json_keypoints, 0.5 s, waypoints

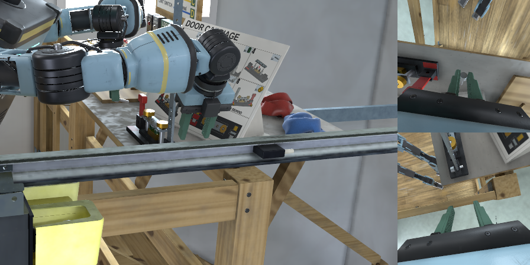R 594 -197 109, -18 33 -93, 88 48 0, 45. L 350 155 75, 10 5 -99, -41 91 0, 17. Base. Camera 674 -1553 555, -5 95 -31, 99 8 8
{"right": {"points": [615.8, -237.0, 220.0, 565.8, -213.1, 108.8, 622.8, -181.8, 108.8]}, "left": {"points": [337.1, 148.9, 194.1, 342.1, 171.6, 75.0, 357.0, 138.2, 74.8]}, "base": [0.0, 0.0, 0.000]}

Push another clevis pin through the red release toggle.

{"right": {"points": [615.9, -237.3, 219.3, 565.9, -213.3, 108.0, 622.9, -182.0, 108.2]}, "left": {"points": [334.9, 52.1, 164.4, 365.7, 78.9, 51.1, 374.8, 61.1, 51.2]}, "base": [0.0, -0.1, 0.000]}
